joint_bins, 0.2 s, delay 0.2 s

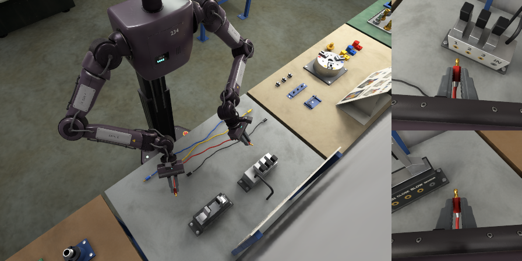R joints 23 53 -67 110 11 -69 -97, 506 -244 153, 65 -27 -71, -38 -92 0, 12. L joints 22 39 -59 105 4 -79 -98, 513 176 150, 57 27 -78, 43 -90 -1, 13. Torso joints 940. Base. Camera 839 -374 1209, -42 31 -85, 58 81 0

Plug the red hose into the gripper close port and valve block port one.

133 114 122 109 124 151 112 0 123 137 132 120 118 158 121 0 128 128 128 128
